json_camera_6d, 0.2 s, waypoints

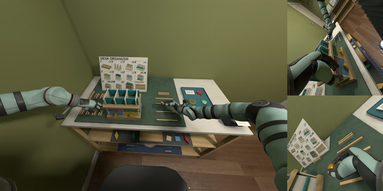R 141 54 695, -98 -5 17, 17 -34 93, 7, tips 13 26 104, 13 53 105, 5 37 54. L -274 88 551, 1 56 83, -96 23 -15, 20, tips 12 -23 105, 18 -56 105, 4 -56 105. Base. Camera 1436, 0 -69 -72
{"right": {"position": [0.141, 0.054, 0.695], "rotation": [-0.008, -0.940, -0.341, 0.175, -0.337, 0.925], "gripper": 0.007, "thumb": [0.013, 0.026, 0.104], "index": [0.013, 0.053, 0.105], "middle": [0.005, 0.037, 0.054]}, "left": {"position": [-0.274, 0.088, 0.551], "rotation": [0.271, 0.798, -0.538, -0.963, 0.229, -0.146], "gripper": 0.020, "thumb": [0.012, -0.023, 0.105], "index": [0.018, -0.056, 0.105], "middle": [0.004, -0.056, 0.105]}, "base": [0.000, 0.000, 0.000]}

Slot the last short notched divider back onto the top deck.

{"right": {"position": [0.137, 0.053, 0.691], "rotation": [0.089, -0.955, -0.284, 0.153, -0.268, 0.951], "gripper": 0.000, "thumb": [0.014, 0.034, 0.102], "index": [0.014, 0.046, 0.103], "middle": [0.005, 0.037, 0.054]}, "left": {"position": [-0.274, 0.088, 0.551], "rotation": [0.271, 0.798, -0.538, -0.963, 0.229, -0.146], "gripper": 0.020, "thumb": [0.012, -0.024, 0.105], "index": [0.019, -0.055, 0.105], "middle": [0.004, -0.056, 0.105]}, "base": [0.000, 0.000, 0.000]}
